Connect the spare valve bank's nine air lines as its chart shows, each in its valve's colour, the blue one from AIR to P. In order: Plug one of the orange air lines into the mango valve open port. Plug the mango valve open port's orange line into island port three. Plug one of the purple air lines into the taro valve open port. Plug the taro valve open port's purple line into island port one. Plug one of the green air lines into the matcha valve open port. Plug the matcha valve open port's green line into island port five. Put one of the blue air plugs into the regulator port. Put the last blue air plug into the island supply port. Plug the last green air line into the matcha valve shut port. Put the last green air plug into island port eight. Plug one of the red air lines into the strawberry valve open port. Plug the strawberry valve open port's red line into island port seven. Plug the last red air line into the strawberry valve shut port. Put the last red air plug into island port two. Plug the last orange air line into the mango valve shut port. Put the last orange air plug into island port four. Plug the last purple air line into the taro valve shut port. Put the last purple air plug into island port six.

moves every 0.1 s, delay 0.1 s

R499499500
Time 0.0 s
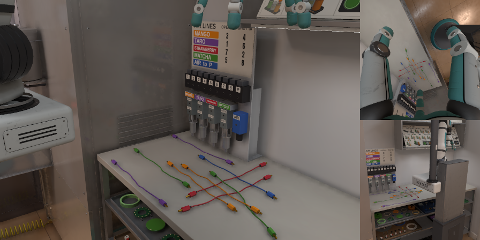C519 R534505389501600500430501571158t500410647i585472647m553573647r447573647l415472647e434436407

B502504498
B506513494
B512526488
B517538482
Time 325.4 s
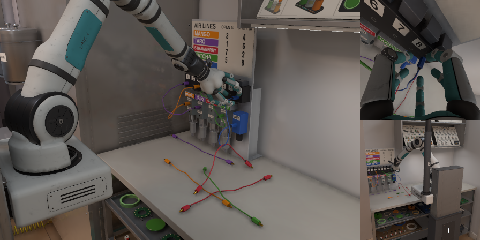C519 R552578549571561534540505408057t500463647i534489646m521529647r479529647l466489647e460483457

hold
R495494496
R489490494
R487488492
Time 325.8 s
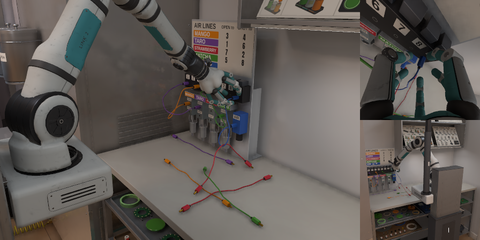C519 R551577548571561534540505408057t500463647i534489646m521529647r479529647l465489647e459482456

R486490491
R478493484
R469497477
R464498473
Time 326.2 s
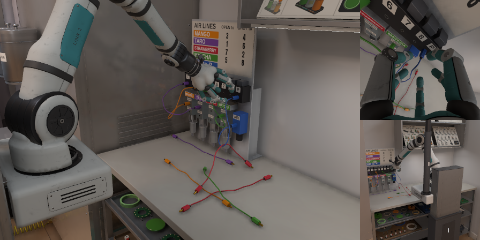C519 R541573542571561534540505408057t500463647i535489646m521529647r479529647l465489647e452476449

R464499472
R464500473
R466500474
R472499478
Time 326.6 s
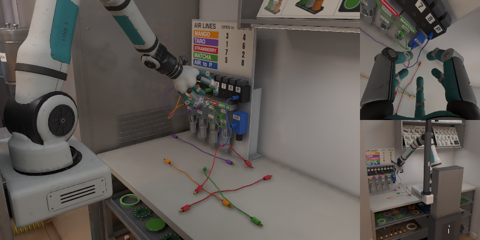C519 R527573532571561535540505408057t500463647i535489646m521529647r479529647l465489647e445472441

R479499483
R489500491
hold
hold
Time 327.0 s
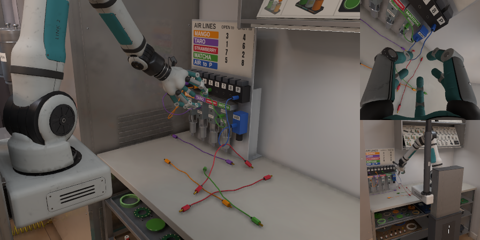C519 R519573526571561534540505408057t500463647i535489646m521529647r479529647l465489647e440469434

hold
R505506489501506504500t500495498i532489504m503505498r497505498l468489504
R511514479501512508500t500499494i578474483m501502494r499502494l422474482
R518523469501518512500t500503490m499499490r501498490l429477480
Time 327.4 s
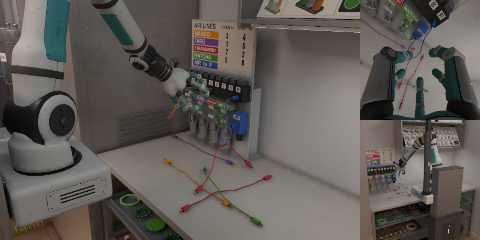C519 R521576523571564530534507406062t500460646i553483651m522531646r477531645l447483651e441469435

R522529461501523515500t500508488i544486478m496495488r504494488
R523532458502526516500t500509492m495493492r505493492
R523532459503527515500t500509496m495493496
R523531459503528515500m498497499r502497499
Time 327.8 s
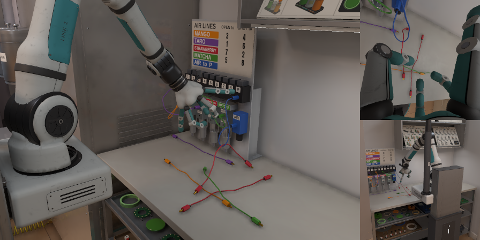C519 R530589507561578509497514401045t500470633i612463630m518525634r482525633l388464630e447471438

R522530460504528515500m498497499r503496499
R521529460505527514500t500498502i499500501m497495497r503495497l501500501
R521529460505527513500t500492502i500500499m499499500r501499500l499500500
R522528461505528513500t500498499r500500501
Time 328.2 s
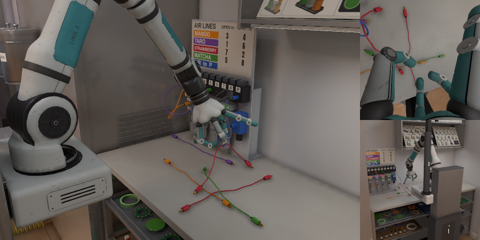C519 R540603489543590492454514412036t500472634i612463630m515520632r485520631l388464630e458476442

R521528462506528512500t500504498i501500499m501501501
R521528462507528511500t500510495i501500499m497496498r503496498l501500501
R521527462507528510500t500502499i503499497m500499500r501500500l499499499
R521527462508528510500t500500501i504499496m500501501
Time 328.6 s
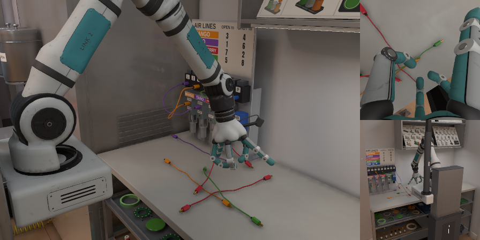C519 R549616473520597488420510441032t500476631i610464632m514519632r486519632l388464630e473482442

R520527463508528509500i504499496m501502501r499502501
R518525466508526507500
R515521471507522506500
R512516477505517504500
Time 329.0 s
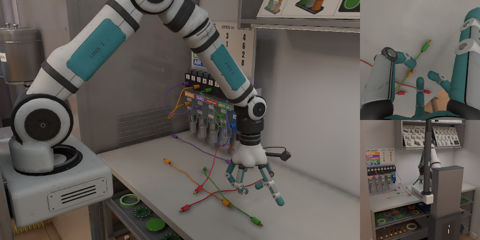C519 R557628458504600495402503479035t500475633i610464632m515521633r486521632l387463629e487491437

R508512483504512503500
R504506491502506501500
R501501497501502500500
hold
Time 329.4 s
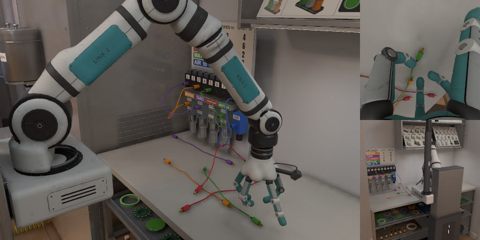C519 R560633452499600500400499494035t500475633i610465632m515521633r485521632l387463629e494495433

hold
R499499499
hold
R499507499
R499521499
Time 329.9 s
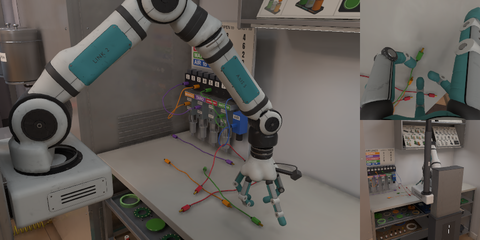C519 R560633452499600500400499494035t500475633i610465632m515521633r485521632l387463629e494495433

R499532499
R500535499
R500528499
R499517499
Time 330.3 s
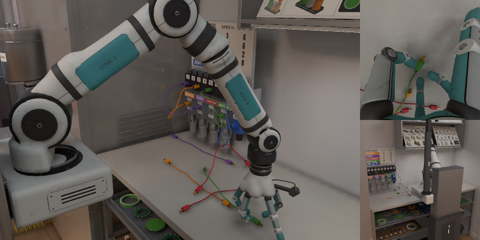C519 R560647452499600500400499494035t500475633i610465632m515521633r485521632l387463629e499503434

R499508499
hold
hold
hold
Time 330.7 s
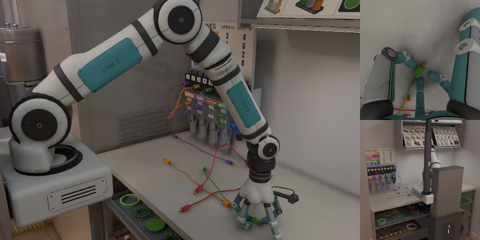C519 R560650452499600500400499494035t500475633i610465632m515521633r485521632l387463629e502506435

hold
R499499500
R499499501
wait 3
Rt500504500i503499497m498497500r501497500
Rt500506500m497496500r502496500
